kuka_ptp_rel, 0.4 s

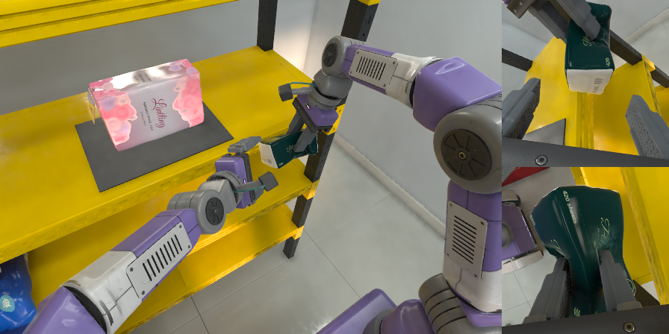R joints -53 31 -70 92 26 67 78, 484 -174 1221, 16 23 -96, 98 -17 12, 33. L joints 44 36 71 124 -25 2 81, 463 -48 1229, 44 -81 -37, -52 11 -85, 94. Torso joints 322. Camera 116 208 1709, 54 -37 -75, -53 -84 4

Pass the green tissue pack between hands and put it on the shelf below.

R: PTP_REL {A1 -1.37, A2 0.15, A3 -0.28, A4 0.38, A5 -0.29, A6 0.89, A7 2.23}
R: GRIP(29.7)
L: PTP_REL {A1 -3.23, A2 -0.38, A3 -2.53, A4 -0.51, A5 1.03, A6 -1.12, A7 0.82}
